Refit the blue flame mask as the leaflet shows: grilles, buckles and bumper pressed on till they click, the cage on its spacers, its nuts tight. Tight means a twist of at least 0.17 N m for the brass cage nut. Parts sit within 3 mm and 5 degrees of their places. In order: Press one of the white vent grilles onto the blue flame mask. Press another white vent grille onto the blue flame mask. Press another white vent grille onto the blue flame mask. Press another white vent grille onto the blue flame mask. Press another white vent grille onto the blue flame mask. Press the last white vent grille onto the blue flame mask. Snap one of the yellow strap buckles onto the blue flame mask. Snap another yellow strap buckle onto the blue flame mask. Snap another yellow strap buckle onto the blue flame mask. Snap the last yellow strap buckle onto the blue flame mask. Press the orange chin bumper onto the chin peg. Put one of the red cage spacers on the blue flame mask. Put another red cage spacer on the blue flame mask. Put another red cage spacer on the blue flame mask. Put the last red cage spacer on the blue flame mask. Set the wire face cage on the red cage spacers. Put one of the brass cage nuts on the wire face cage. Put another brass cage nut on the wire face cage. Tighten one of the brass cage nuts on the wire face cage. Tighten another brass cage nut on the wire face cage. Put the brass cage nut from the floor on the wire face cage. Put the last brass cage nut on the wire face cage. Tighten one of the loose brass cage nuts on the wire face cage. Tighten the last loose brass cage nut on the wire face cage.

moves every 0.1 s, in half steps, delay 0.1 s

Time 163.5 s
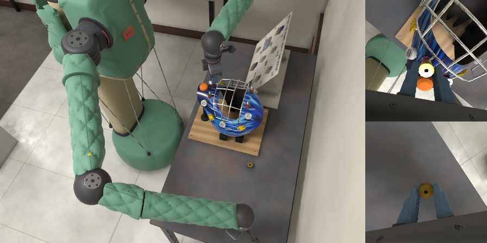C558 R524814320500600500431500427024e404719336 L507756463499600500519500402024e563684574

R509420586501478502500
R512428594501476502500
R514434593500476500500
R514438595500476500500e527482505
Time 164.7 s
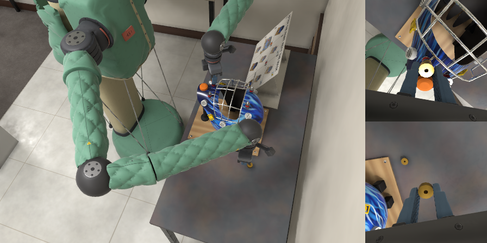C558 R533773378501600500478500403024e412703337 L507756463499600500519500402024e563684574

R513440596500476500500e556478519 Le500502496
R513436598500474500500e562476522
R511440596500476500500e560482522
R511436598500476500500e563478525
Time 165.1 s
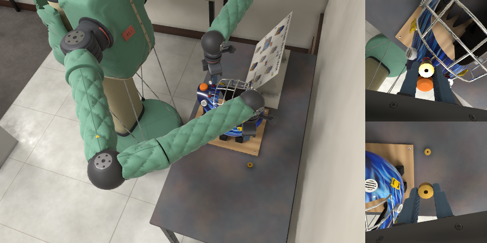C558 R535763396500600500494500400024e422698340 L507757463499600500519500402024e563683574

R511444596500476500500e564484527
R512446600500476500500e570482533
R512452600500480500500e571484535
R510470590501486502500e567492535
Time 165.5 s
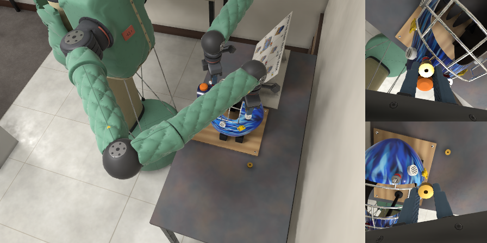C558 R539749420500600499514499401024e435692345 L507756463499600500519500402024e563683574

R509486574502492499500e554500529
R506506549502496499500e537510520
R503516525
R499512509
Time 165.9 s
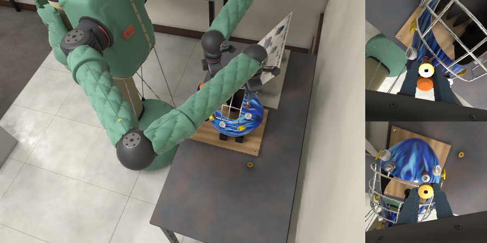C558 R540748433500600500520500402024e444690350 L507756463499600500519500402024e563683573

R499502503
hold
hold
R496510501
R496522500
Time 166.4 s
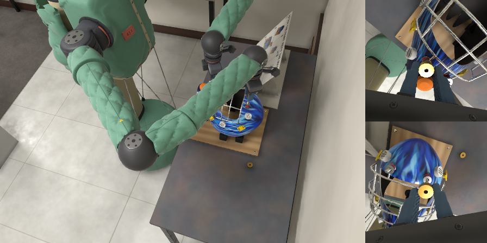C558 R541749433500600500519500402024e445691351 L507756463499600500519500402024e563683574

R496524501
R499516503
R499514503
R499512503
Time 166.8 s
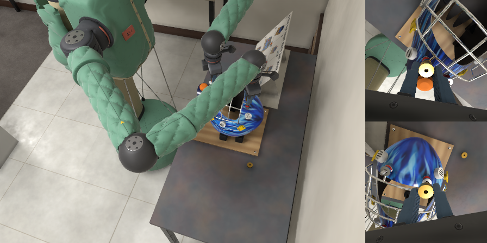C558 R540754433500600500519500402024e445694350 L507756463499600500519500402024e563683574

R497508503
hold
hold
hold
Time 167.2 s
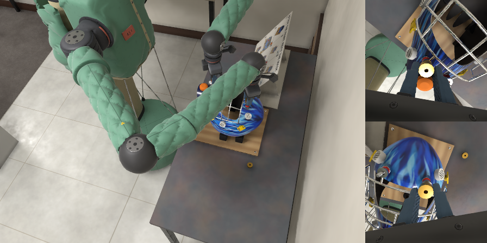C558 R540757433500600500519500402024e445695350 L507756463499600500519500402024e563683574

R499502503 L499504503
R499506503500508500500 L499508503500506500500
R499506503500546500500e511506507 L499506503500544500500
R500500504500586500500 L499502503499584498500
R500500504500604500500e511504507 L500502504499602498500
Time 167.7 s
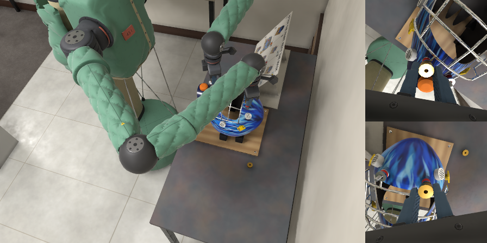C558 R540758433500600500505500400024e445695350 L506757463499600500506500400024e563684573

R500500504500608500500 L500502504500606500500
R500500504500612500500e508500505 L500502504500608500500
R500500504500610500500 L500502504500606500500e501514502
R499500503500610500500 L499502503500606500500
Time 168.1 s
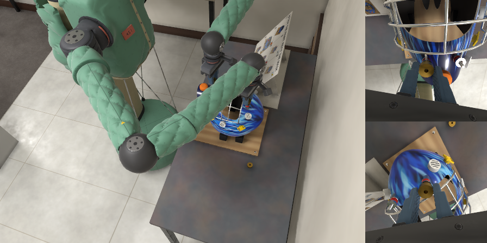C558 R540758433500600500431500427024e445694350 L507758463500600500434500425024e563686574

R499500503500612500500 L499502503500610500500
R499500503500608500500e511504507 L499502503500606500500
R499500503500608500500 L499502503500606500500
R498500501500612500500 L499502503500608500500e503514501
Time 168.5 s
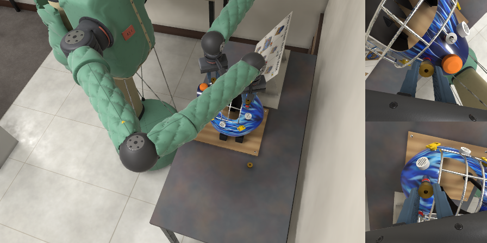C558 R540758434500600500400500501024e445693351 L507758463500600500400500494024e564687574

R498500501501610502500 L499502503500606500500
R496500501501610502500e505504502 L499502503500608500500
R496500501500608500500 L499502503500606500500e500512500
R496500501500610500500 L499502503500606500500
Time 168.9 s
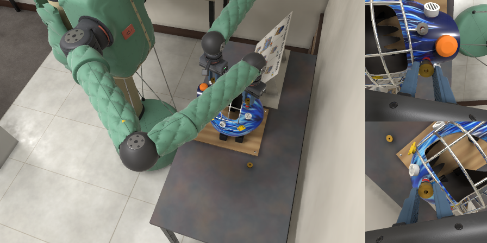C558 R541758433500600500433500574024e446693351 L507758463500600500426500568024e564689574

R496500501500610500500 L499502503500606500500
R494500502501608502500e508502503 L499502503500606500500e500512500
R495500504501608502500 L499502503500606500500
R495500504501610502500 L499502503500608500500
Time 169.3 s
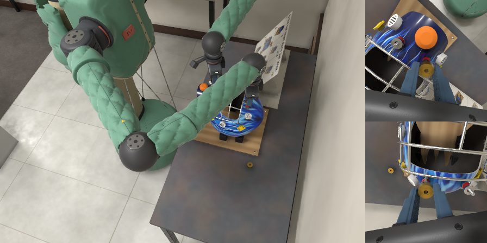C558 R541758433501600500509500600024e445692351 L507758463500600500497500600024e564689574

R495500504500610500500e505504502 L499502503500606500500
R495500504500610500500 L497502503500608500500e501512497
R495500504501610502500 L497502503500608500500
R496500506503610501500 L497502503500606500500
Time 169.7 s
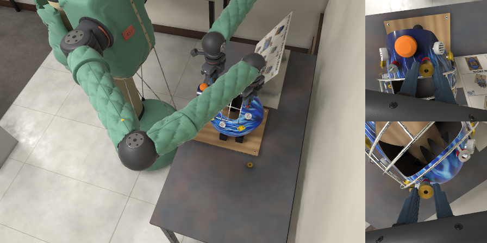C558 R541758433501600499580500560024e445690351 L507758463500600500570500572024e564691574

R496500506502610499500e508508505 L497502503500606500500e500510500
R496500506500610500500 L497502503500608500500
R496500506500600500500 L497502503500600500500
R498500505500564500500e511504507 L499502503500564500500
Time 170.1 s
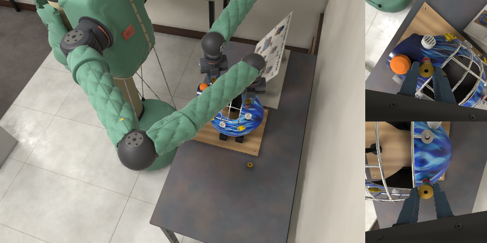C558 R541758432500600500598500482024e445690351 L507758462500600500600500501024e564691574

R498500505500524500500 L499502503500524500500
hold
hold
R498500505500500500514 L500502504500500500515
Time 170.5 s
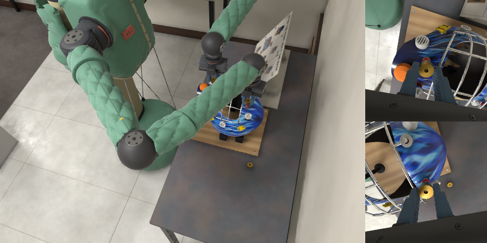C558 R540758433500600499589499455024e445689351 L507758462500600500596500473024e564692574

R498500505500500500510 L500502504500500500510
hold
hold
R499496503500492500500 L499498503500494500500
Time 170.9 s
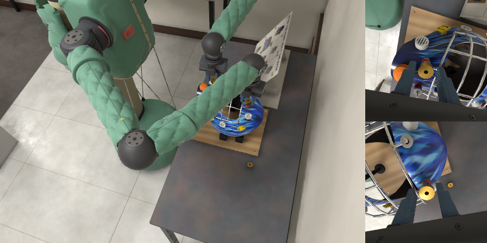C558 R540759433500600500589500455034e445690351 L507758463499600500596501473034e564692574

R499496503500456500500 L496496501499456498500
R499496503500416500500e510510505 L496496501499416498500e500498500
R499496503500398500500 L499498503500398500500
R499496503500398500500e508510503 L499498503500398500500
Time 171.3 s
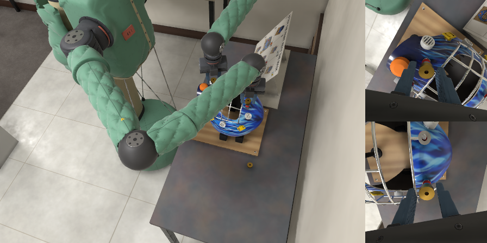C558 R540758433500600500600500495034e445690351 L507758463500600500599500514034e564692574

R499498503500396500500 L499498503500394500500
R499498503500396500500e511510507 L499496503500394500500e501500502
R499498503500398500500 L499498503498396501500
R499496503500398500500 L499498503500396500500
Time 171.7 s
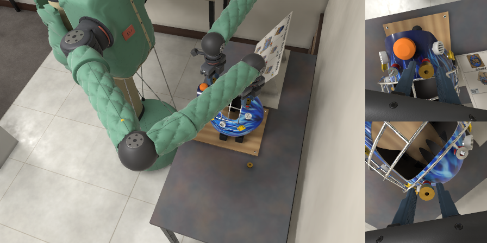C558 R540758433500600500581500559034e445691351 L507758463500600500567500574034e564691573

R499498503500396500500e510510503 L500498504500396500500e498500501
R499498503500396500500 L499498503500396500500
R500496504498398501500 L497496503500396500500
R500498504498396501500e510508505 L497496503500394500500
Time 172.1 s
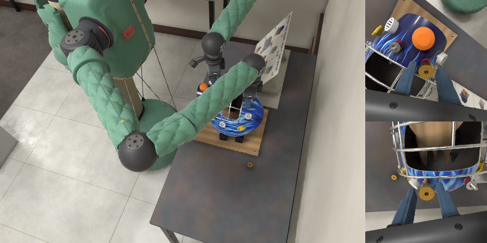C558 R540758433500600501516499599034e445692350 L507758463500600500496500600034e564689574

R499496503500396500500 L499498503499396498500
R499496503500396500500e507508506 L499498503499394498500e503502501
R497498503500396500500 L499496503500394500500
R499496503500398500500e510508505 L499496503498396501500e499498503
